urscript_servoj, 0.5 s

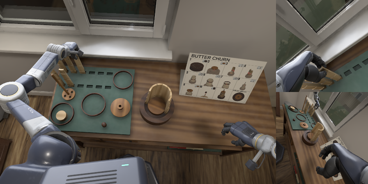R joints 91 97 -94 100 126 -61 -55, 404 -340 353, 0 0 -100, 57 82 0, 32, tips 15 23 124, 24 70 126, 6 70 125, -10 40 66, -22 38 59. L joints 65 82 -109 54 87 -33 13, 583 543 202, 0 0 -100, -95 -32 0, 5, tips 15 -36 124, 25 -56 125, 5 -55 125, -9 -41 57, -21 -41 52. Torso joints 731. Base. Camera 123 -34 1195, 36 14 -92, 38 -93 0
servoj([1.5809, 1.6881, -1.6335, 1.7454, 2.1914, -1.0705, -0.9573]) # right
rq_move(171) # right
set_thumb([0.015, 0.023, 0.124]) # right
set_index([0.024, 0.070, 0.126]) # right
set_middle([0.006, 0.070, 0.125]) # right
set_ring([-0.010, 0.040, 0.066]) # right
set_little([-0.022, 0.038, 0.059]) # right
servoj([1.1321, 1.4323, -1.9096, 0.9354, 1.5136, -0.5806, 0.2301]) # left
rq_move(243) # left
set_thumb([0.015, -0.036, 0.124]) # left
set_index([0.025, -0.056, 0.125]) # left
set_middle([0.005, -0.055, 0.125]) # left
set_ring([-0.009, -0.041, 0.057]) # left
set_little([-0.021, -0.041, 0.052]) # left
set_torso([0.731])
set_base([0.000, 0.000, 0.0000])

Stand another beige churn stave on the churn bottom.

servoj([1.5813, 1.6841, -1.6380, 1.7457, 2.1880, -1.0672, -0.9597]) # right
set_index([0.023, 0.071, 0.126]) # right
set_middle([0.006, 0.069, 0.125]) # right
set_little([-0.021, 0.038, 0.060]) # right
servoj([1.1799, 1.5701, -1.8735, 1.0594, 1.5388, -0.6791, 0.2953]) # left
rq_move(255) # left
set_thumb([0.018, -0.058, 0.116]) # left
set_index([0.022, -0.045, 0.121]) # left
set_middle([0.005, -0.044, 0.120]) # left
set_ring([-0.010, -0.044, 0.055]) # left
set_torso([0.733])
set_base([0.000, 0.000, -0.0003])
